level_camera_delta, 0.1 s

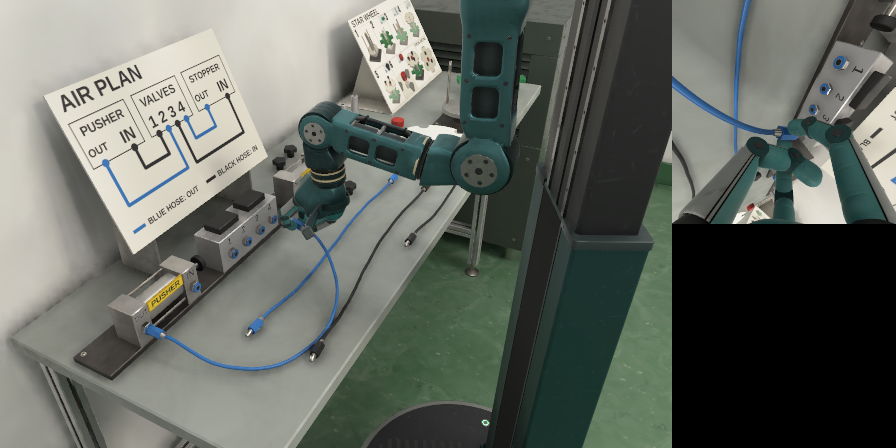R -86 624 927, -42 82 40, -60 -58 56, 22, tips 0 29 105, 12 7 150, -13 7 150. Base. Camera 1534, -2 56 83, 100 3 0

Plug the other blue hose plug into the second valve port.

R467505483497470496485t500500501i484490489m517490489 B500500500
